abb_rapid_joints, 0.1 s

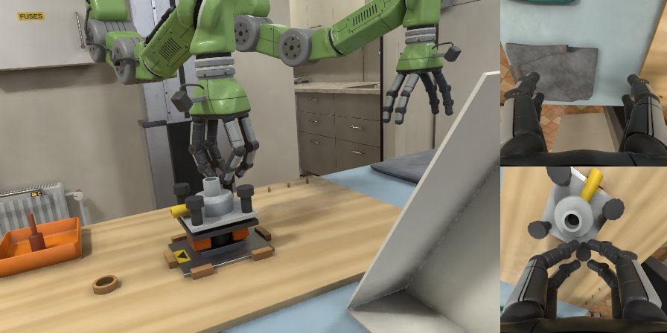R joints -12 0 59 49 128 137 -71, 534 -99 124, 0 0 -100, -85 -53 0, 10, tips 19 -13 146, 18 13 147, -18 13 147, -18 -13 147. L joints 25 -7 67 52 122 146 -174, 478 386 153, 0 0 -100, 0 -100 0, 126, tips 18 74 147, 18 -74 147, -18 -74 147, -18 74 147. Torso joints 812. Base. Camera 1091 -290 280, -89 38 -25, 41 91 -9
T_ROB_R: MoveAbsJ [-12.4,-0.3,58.5,48.9,128.3,136.5,-71.1], vmax, fine, tool0;
T_ROB_R: g_MoveTo 10.1;
T_ROB_R: Set_thumb [18.5,-13.2,146.4];
T_ROB_R: Set_index [18.4,13.0,146.6];
T_ROB_R: Set_middle [-18.4,13.3,146.7];
T_ROB_R: Set_ring [-18.4,-13.1,146.6];
T_ROB_L: MoveAbsJ [25.4,-7.4,66.8,52.3,121.6,145.8,-173.8], vmax, fine, tool0;
T_ROB_L: g_MoveTo 126.1;
T_ROB_L: Set_thumb [18.4,74.0,146.6];
T_ROB_L: Set_index [18.4,-74.1,146.5];
T_ROB_L: Set_middle [-18.4,-74.1,146.5];
T_ROB_L: Set_ring [-18.4,74.1,146.5];
Set_torso [811.6];
Set_base [0.0,0.0,0.0];

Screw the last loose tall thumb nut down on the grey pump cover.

T_ROB_R: MoveAbsJ [-12.4,-2.0,62.9,44.6,130.3,133.5,-97.9], vmax, fine, tool0;
T_ROB_R: g_MoveTo 10.3;
T_ROB_R: Set_thumb [18.6,-13.2,146.4];
T_ROB_R: Set_index [18.4,13.2,146.6];
T_ROB_R: Set_middle [-18.4,13.4,146.7];
T_ROB_R: Set_ring [-18.4,-12.8,146.5];
